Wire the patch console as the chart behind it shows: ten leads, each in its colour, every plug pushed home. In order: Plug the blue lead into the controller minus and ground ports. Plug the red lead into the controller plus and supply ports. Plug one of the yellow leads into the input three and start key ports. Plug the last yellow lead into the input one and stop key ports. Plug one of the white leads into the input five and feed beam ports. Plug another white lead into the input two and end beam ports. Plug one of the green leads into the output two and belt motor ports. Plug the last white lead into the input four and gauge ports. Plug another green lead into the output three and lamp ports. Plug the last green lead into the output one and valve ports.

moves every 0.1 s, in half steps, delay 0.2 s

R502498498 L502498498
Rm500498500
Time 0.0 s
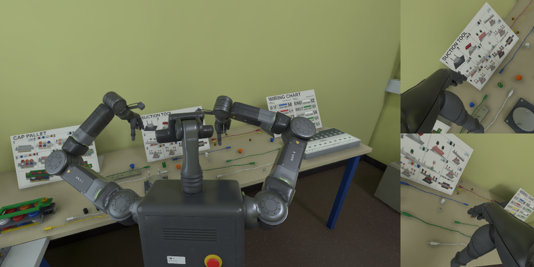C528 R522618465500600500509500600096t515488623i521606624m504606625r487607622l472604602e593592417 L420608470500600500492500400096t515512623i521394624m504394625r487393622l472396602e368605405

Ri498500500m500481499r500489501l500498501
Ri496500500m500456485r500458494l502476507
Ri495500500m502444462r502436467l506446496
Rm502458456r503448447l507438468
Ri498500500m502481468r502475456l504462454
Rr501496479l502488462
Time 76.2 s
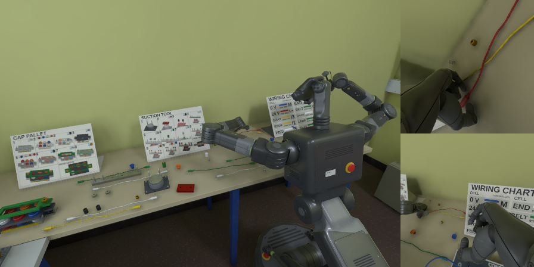C528 R654608540438577481471500596019t517523607i517570608m506544574r491540566l478539559e752618506 L534680551469594485544500410015t517475606i517432607m506457573r490460565l479461559e511618475

L500478500t500497499m500500497r500500497l501499497
L500474498502502498500m500500497r500500497l501500498
L496474496504504492500t500503502i499497502m500500504r500499503l500500503
L488472496506508484500l500499503
L482470494508510478500l500499503
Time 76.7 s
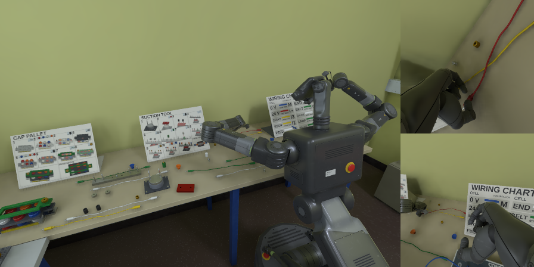C528 R654608540438577481471500596019t517523607i517570608m506544574r491540566l478539559e753618506 L534677552469594485543500410006t517468605i518438606m506457569r490460561l479460555e511615475

L482472492510512474500r500500502l500500502
L482474492512514474500
L482474492512514474500
L484476494510512476500
L488480496508510482500
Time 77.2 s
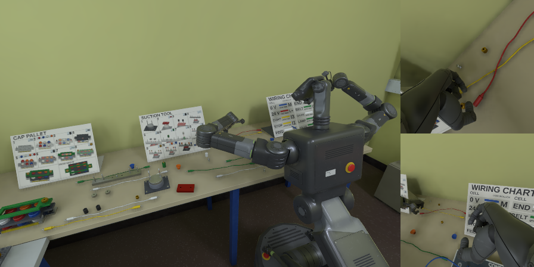C528 R654608540438577481471500596019t517523607i517570608m506544574r491540566l478539559e753618506 L531671551487599495534499406011t517472607i517434608m506457574r490459566l479461559e504616463

L494488496504506490500
L498494498
hold
hold
L512520496
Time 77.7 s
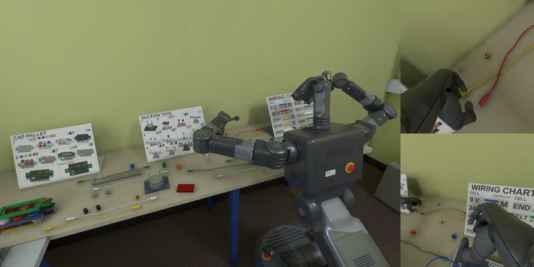C528 R654608540438577481471500596019t517523607i517570608m506544574r491540566l478539559e753618506 L529667550500600500527500404011t517472607i517434608m506457574r490459566l479461560e501617455

L520542496
L520552498e502512510
L514548498
L508538498
L504528496
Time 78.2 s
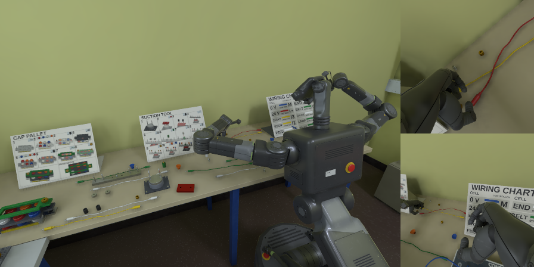C528 R654608540438577481471500596019t517523607i517570608m506544574r491540566l478539559e753618506 L532674550500600500527500404011t517472607i517434608m506457574r490459566l479461560e501619456

L500516498
L500510498
hold
hold
Lt500497500i500502500
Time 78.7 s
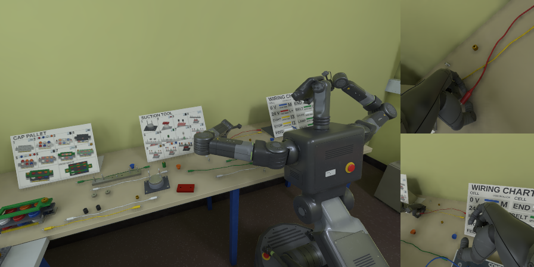C528 R654608540438577481471500596019t517523607i517570608m506544574r491540566l478539559e753618506 L533681550500600500527500404011t517472607i517435607m506457574r490459566l479461560e501621457

Lt500495500i500505501
hold
Li500504501
Lt500498500i500505500
hold
Lt500501500i500501500
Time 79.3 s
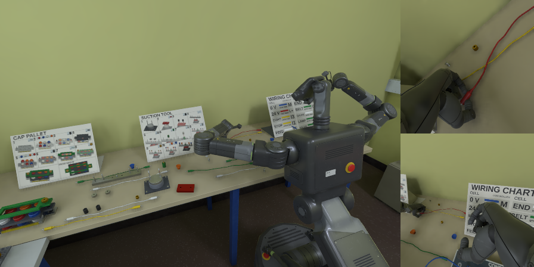C528 R654608540438577481471500596019t517523607i517570608m506544574r491540566l478539559e753618506 L533681550500600501527501404004t517467607i518439608m506457574r490459566l479461560e501622457

Lt500500499i500501499m500500499r500500499l500500499
Lt501497498i501503498m500500497r500500497l500500497
hold
Lt501496498i501504499m500500497r500500497
Lm500500497r500500497l501499498
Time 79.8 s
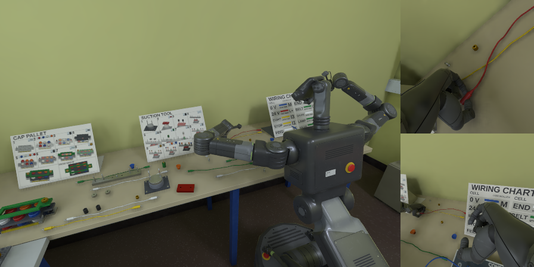C528 R654608540438577481471500596019t517523607i517570608m506544574r491540566l478539559e753618506 L533681550500600501527500404003t517467606i518441607m506457573r490459565l479461558e501622457

Lm500500497l501499498
Lm500500497r500500497l501499498
Lt500497499i500504499m500500497r500500497l500500498
Lm500500497l500500498
Lm500500497r500499497l500500498
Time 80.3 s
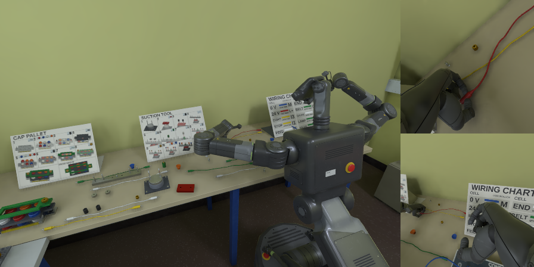C528 R654608540438577481471500596019t517523607i517570608m506544574r491540566l478539559e753618506 L533681550500600500527500404001t518466605i519442607m506457568r490459561l479460555e501622457

hold
Lt501496498m500499498l500499498
hold
Lr499499499
L500498498
R494500502 L500494496
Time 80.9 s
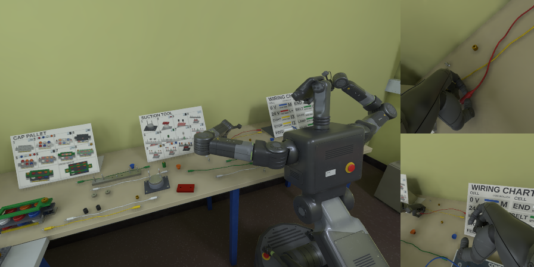C528 R654608540438577481471500596019t517523607i517570608m506544574r491540566l478539559e753618506 L533681550500600501527500404001t518465606i519442607m506456564r490459557l478459551e501622457

R488500506 L500486496
R484500508 L500476498
R482502510 L500468500
R480502510 L500458498502500496500
R478502510 L498442498504500494500
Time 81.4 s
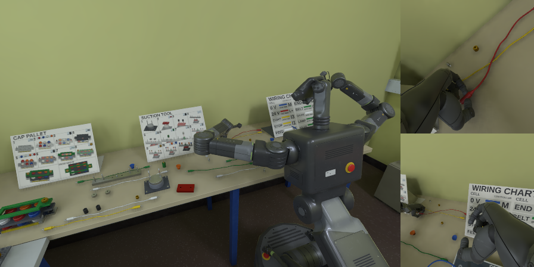C528 R652608541439577481471500596019t517523607i517570608m506544574r491540566l478539559e751618508 L533679550500600500527500404001t518465605i518442607m506456563r490458556l478459551e501621457

R478502510 L498418498506500492500e496472482
R480504512 L498400498508500490500e498468484
R480504512 L498390498510500488500e498470482
R480506512 L498390496510500486500e498476482
R480506510 L498390498510500486500e500474486
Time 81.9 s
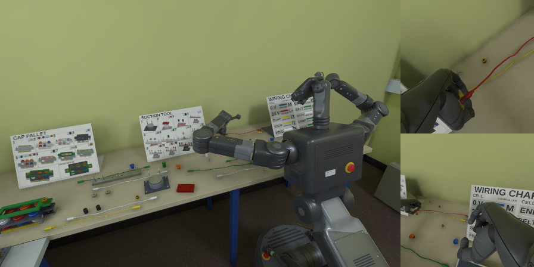C528 R647609545439577481471500596019t517523607i517570608m506544574r491540566l478539559e747618513 L533662550506600504527503404001t518465605i518442607m506456563r490458556l478459551e501615453

R480506510 L498390498510500486500
R482506510 L498392498510500488500
R482508512 L498392498510500488500
R482508512 L500392498510500486500
R482508512 L502392498510500486500e510466504
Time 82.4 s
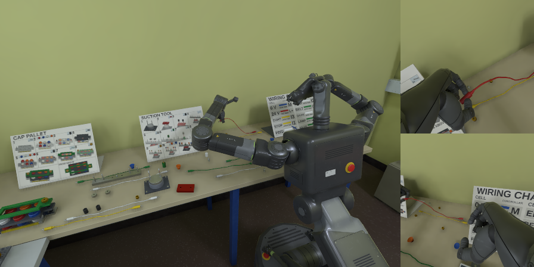C528 R641611549439577481471500596019t517523607i517570608m506544574r491540566l478539559e743618517 L532633550518597513528508404001t518465605i518442607m506456563r490458556l478459551e500609450

R482506510 L508394496508500488500
R482508510 L516392496508500486500
R482506510 L526396498508502486500
R482508510 L536400498506502486500
R482508512 L548404498504500486500
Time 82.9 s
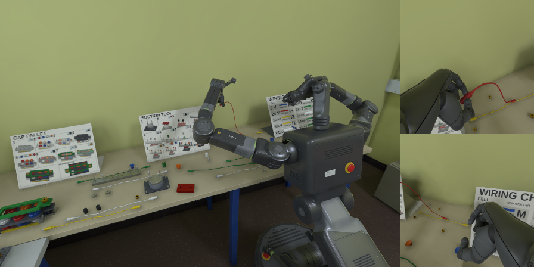C528 R636614552439577481471500596019t517523607i517570608m506544574r491540566l478539559e739619521 L534605550530593521529512405001t518465605i518442607m506456563r490458556l478459551e503601452

R482508512 L558410498502500484500e528456528
R482508510 L568418498500502484500e532452526
R480506510 L576422495498502486500
R482508510 L578430495498502486500
R482508512 L582430497498502486500
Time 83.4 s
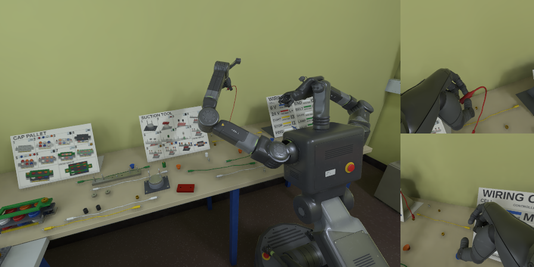C528 R631616556439577481471500596019t517523607i517570608m506544574r491540566l478539559e736619524 L548580550543587523530510405001t518465605i518442607m506456563r490458556l478459551e510590458

R482508510 L582432497498502486500
R482506510 L582430497498502486500t501497499i501505498m500499499r500499499
R484504508 L582430495498502484500
R484504506 L580434495498502484500e554456522
R478504498502500500500 L566444496498500488500
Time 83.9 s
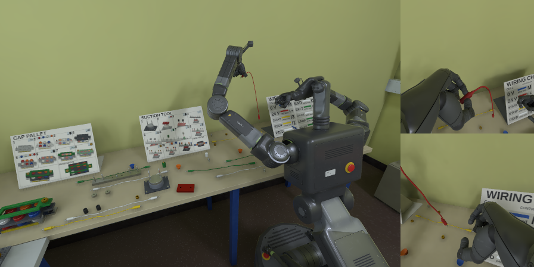C528 R626619559439577481471501596019t517523607i517570608m506544574r491540566l478539559e731620528 L569562550554582520529504404001t518465605i518442607m506455563r490458556l478459551e522579467

R468506490502500496500 L552454496500500490500
R454510484504500494500e462486520 L528474498
R446514482504500492500 L508490498
R440514478504500492500
R442514478502502492500
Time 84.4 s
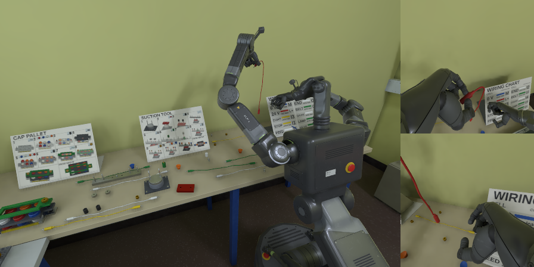C528 R619621559440578482471500596019t517523607i517570608m506544574r491540566l478539559e725619531 L586549549562577518529500404002t518466606i519443607m506455562r490457556l478459551e533570470

R452510482502502492500
R462508486502500494500
R480504492
R494500496
hold
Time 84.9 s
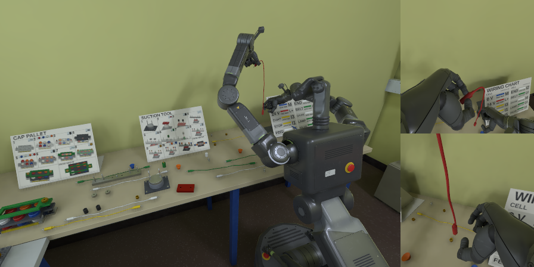C528 R606625555446583484471500596019t517523607i517570608m506544574r491540566l478539559e713616537 L585549549562576518529500404002t518466606i519443607m506455562r490457556l478459551e533570470

hold
hold
hold
hold
hold
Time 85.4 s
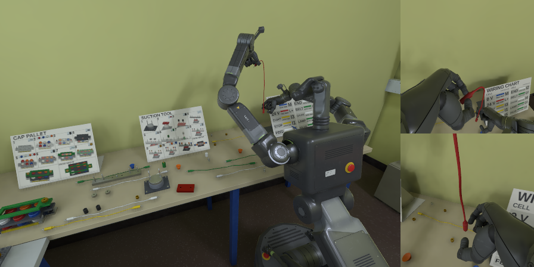C528 R605626555446583484471500596019t517523607i517570608m506544574r491540566l478539559e712616537 L585549549562576518529500404002t518466606i519443607m506455562r490457556l478459551e533570470

hold
hold
hold
hold
hold
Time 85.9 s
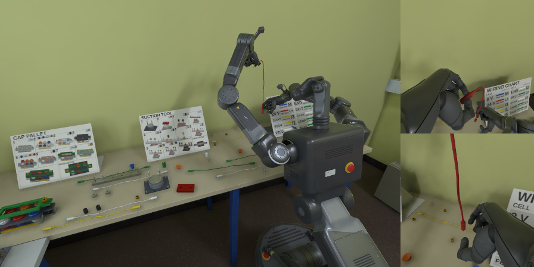C528 R605626555446583484471500596019t517523607i517570608m506544574r491540566l478539559e712616537 L585549549562576518529500404002t518466606i519443607m506455562r490457556l478459551e533570470

hold
hold
hold
hold
hold
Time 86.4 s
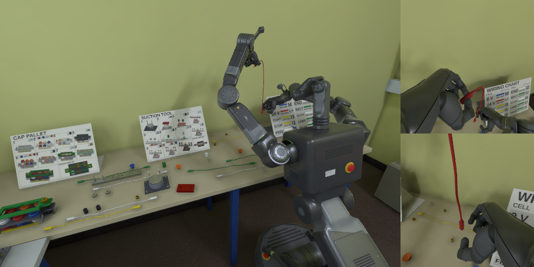C528 R605626555446583484471500596019t517523607i517570608m506544574r491540566l478539559e712616537 L585549549562576518529500404002t518466606i519443607m506455562r490457556l478459551e533570470

hold
hold
hold
hold
hold
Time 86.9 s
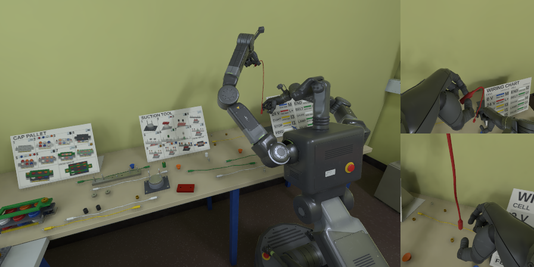C528 R605626555446583484471500596019t517523607i517570608m506544574r491540566l478539559e712616537 L585549549562576518529500404002t518466606i519443607m506455562r490457556l478459551e533570470

hold
hold
hold
hold
hold
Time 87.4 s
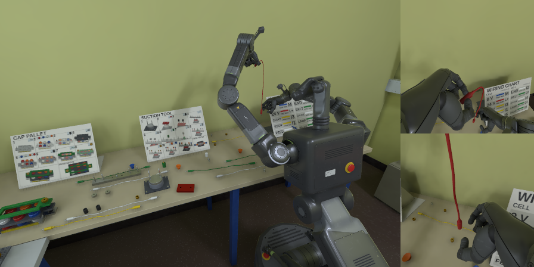C528 R605626555446583484471500596019t517523607i517570608m506544574r491540566l478539559e712616537 L585549549562576518529500404002t518466606i519443607m506455562r490457556l478459551e533570470

hold
hold
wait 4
R498498500
R492500506500500504500
R484502514500500506500
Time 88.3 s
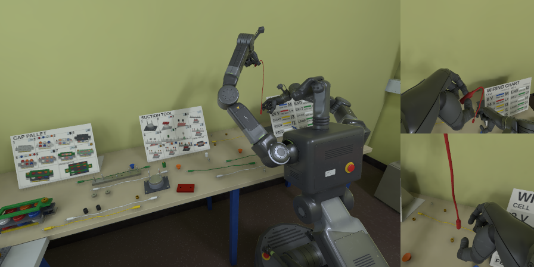C528 R605626555446583484471500596019t517523607i517570608m506544574r491540566l478539559e712616537 L585549549562576518529500404002t518466606i519443607m506455562r490457556l478459551e533570470

R488502512
R496500504500500502500
hold
hold
hold
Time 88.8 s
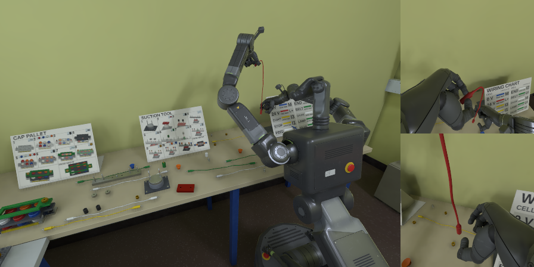C528 R602626557444581484471499596019t517523607i517570608m506544574r491540566l478539559e711617538 L585549549562576518529500404002t518466606i519443607m506455562r490457556l478459551e533570470

hold
R500498498
hold
hold
R496498496
R492496494
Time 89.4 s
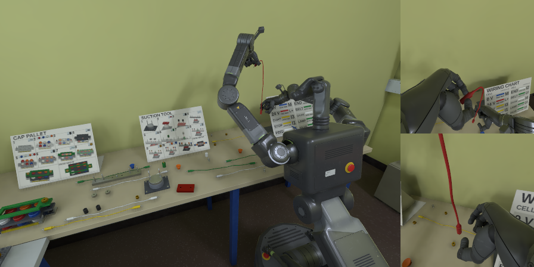C528 R603626557444581484471499596019t517523607i517570608m506544574r491540566l478539559e711618538 L585549549562576518529500404002t518466606i519443607m506455562r490457556l478459551e533570470

R488496494
R488498494
R486498494
R486498494
hold
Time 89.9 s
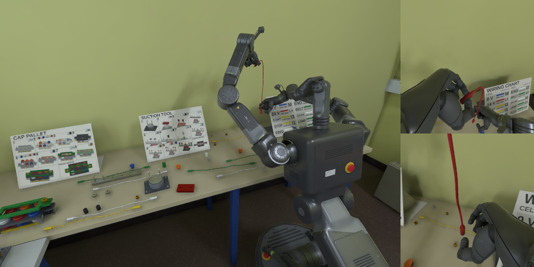C528 R600626557444581484471499596019t517523607i517570608m506544574r491540566l478539559e709617538 L585549549562576518529500404002t518466606i519443607m506455562r490457556l478459551e533570470

R498498498
hold
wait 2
R498498496t500505500i500495500
R496498496
Ri500495500
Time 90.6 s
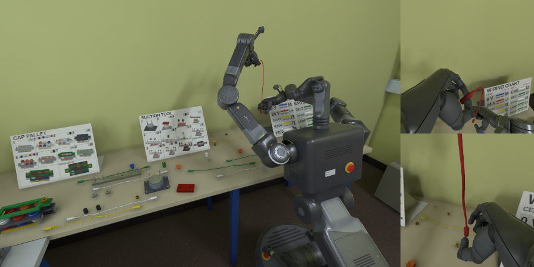C528 R598626556444581484471499596019t517523607i517570608m506544574r491540566l478539559e707617539 L585549549562576518529500404002t518466606i519443607m506455562r490457556l478459551e533570470

Ri501495500
Rt501502500i501495500
Ri501495500
Rt500503500i500495500
Rt500504500i500495500
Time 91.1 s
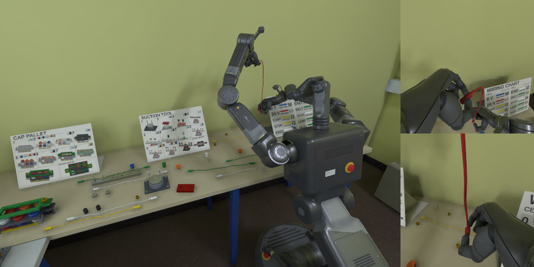C528 R598626556444581484471499596009t517529607i518562608m506544574r491540566l478539559e706617539 L585549549562576518529500404002t518466606i519443607m506455562r490457556l478459551e533570470

Rt500504500i501495500
Rt500504500i501495500
Rt500500499i500499499
Rt500502498i500497498m500500499r500500499
Rt501505496i501495496m500500497r500500497l501501498
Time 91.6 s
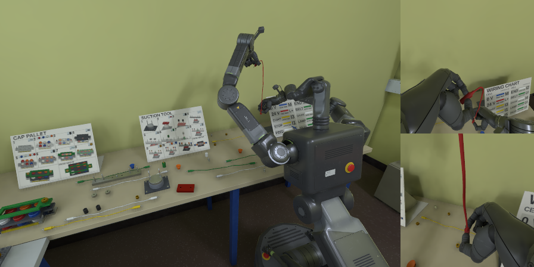C528 R598626556444581484471499596002t517533607i519556609m506544574r491540566l478539559e706617539 L585549549562576518529500404002t518466606i519443607m506455562r490457556l478459551e533570470

Rt501507497i501494497l501501497
Ri501492496m500500497r500500497
Rt500506497m500500497r499500497l501500498
Rm500500497l500500498
Rm500500497r500500497l500500498
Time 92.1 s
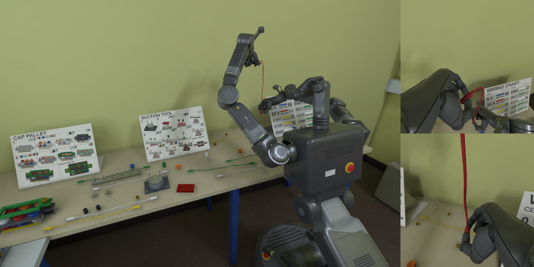C528 R598626556444581484471499596001t518534606i518556608m506544571r491540562l479540556e706617539 L585549549562576518529500404002t518466606i519443607m506455562r490457556l478459551e533570470

hold
Rm500500497r500501497l500501498
hold
R508486498 L500510496
R518464500t500505497i501493496m500500497r500501498l500501498 L498532496
R530440502 L496558496
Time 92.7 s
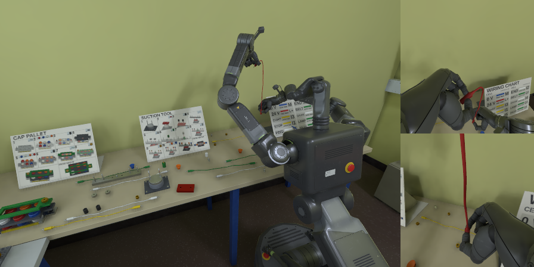C528 R598626556444581484471499596001t518534606i518556608m507544566r490541558l478540553e706617539 L585549549562576518529500404002t518466606i519443607m506455562r490457556l478459551e533570470

R538424504500500498500t500504498i501494497m500501498 L496578496
R544414504r499501499 L496590494e448546484
R546408504 L496596494e452546484
R542406502500500496500 L498594494e458546484
R536406502500500494500r500501500 L502594498e464546488
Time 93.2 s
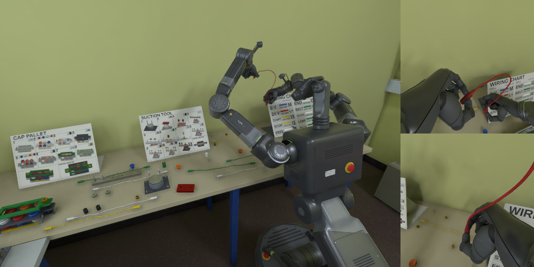C528 R607609557444581484471500596002t518534607i518556608m507545563r490542556l478541551e710610537 L584568548562576519529500404002t518466606i519443607m506455562r490457556l478459551e522579468

R526400500502500492500 L506594500500500498500
R518400498504500488500 L514592502502500496500
R506400494504500484500 L524590504502500494500
R496398494506500482500 L530590506502500492500
R488400494508500480500 L536586508502500490500e490534508
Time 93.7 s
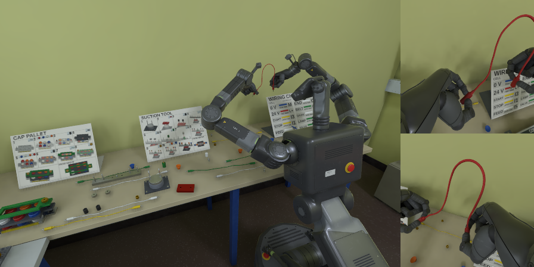C528 R614584557451586485471501596002t518534607i518556608m507545563r490543556l478541551e707596534 L586594549563575519529500404002t518466606i519443607m506455562r490457556l478459551e513591465

R484400494508500478500 L540584510504500488500
R484408492508500480500 L540574510504500490500
R488426492506502484500 L532564508502500492500
R494450496504502490500 L522542506502500494500
R500476498 L512518502
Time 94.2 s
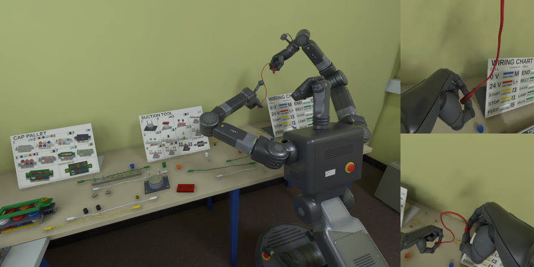C528 R611559556467594489471501596002t518534607i518556608m507545563r490543556l478541551e688573524 L596615551570568521529500404002t518466606i519443607m506455562r490457556l478459551e510601468

hold
hold
hold
hold
hold
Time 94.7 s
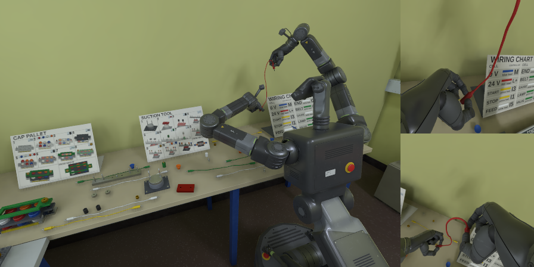C528 R611555556470595490472501596002t518534607i518556608m507545563r490543556l478541551e682568519 L598620552571567521529500404002t518466606i519443607m506455562r490457556l478459551e510604470

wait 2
Lt501497500
Lt500499500i500501499
Lt500501500i500499500
Lt500501499i500498500
Lt500502500i500498500
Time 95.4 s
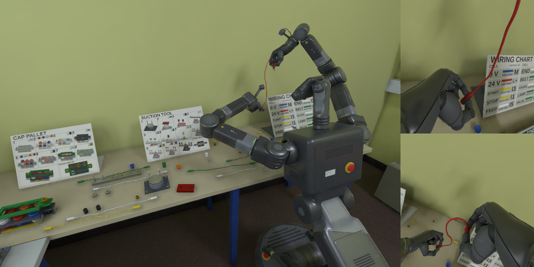C528 R611555556470595491472501596002t518534607i518556608m507545563r490543556l478541551e682568520 L598620552571567521529500404003t518467607i519443607m506455562r490457556l478459551e510604470

Lt500503500i500497500
Lt500506500i499492500m500501504r500501504l500500502
Lt499509500i498489500m500502507l500501503
Lt499507500m500501508r500502507l501502506
Lm500501507l501502505
